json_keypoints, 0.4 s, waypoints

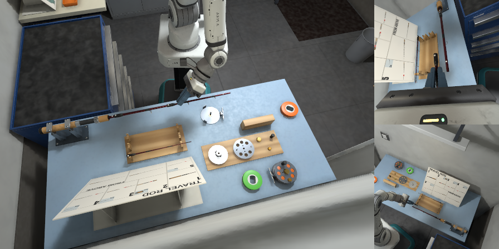R 444 -7 139, 43 -57 -70, -90 -23 -37, 6. Base. Camera 870 23 866, -41 0 -91, -1 100 1
{"arm": {"points": [392.3, 61.7, 222.9, 455.6, -3.9, 143.8, 432.5, -9.7, 134.4]}, "base": [0.0, 0.0, 0.000]}

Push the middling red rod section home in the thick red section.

{"arm": {"points": [371.6, 110.3, 203.1, 429.8, 43.6, 121.5, 411.6, 39.0, 114.7]}, "base": [0.1, 0.0, 0.000]}
